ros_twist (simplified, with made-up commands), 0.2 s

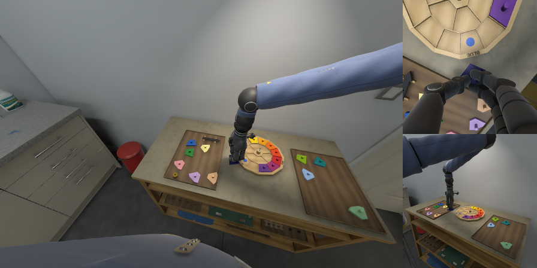R 614 14 92, 0 0 -100, -85 -53 0, 0, tips 0 -9 177, 15 9 178, -15 8 178. Base. Camera 134 25 707, 66 25 -70, 35 -94 0

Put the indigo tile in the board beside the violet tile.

twist: {linear: {x: 0.014, y: -0.069, z: -0.001}, angular: {x: 0.01, y: 0.00, z: 0.70}}
gripper: {position: 0.000}
thumb: {thumb_x: 0.000, thumb_y: 0.000, thumb_z: 0.000}
index: {index_x: 0.000, index_y: 0.000, index_z: 0.000}
middle: {middle_x: 0.000, middle_y: 0.000, middle_z: 0.000}
cmd_vel: {linear: {x: 0.000, y: 0.000}, angular: {z: 0.00}}
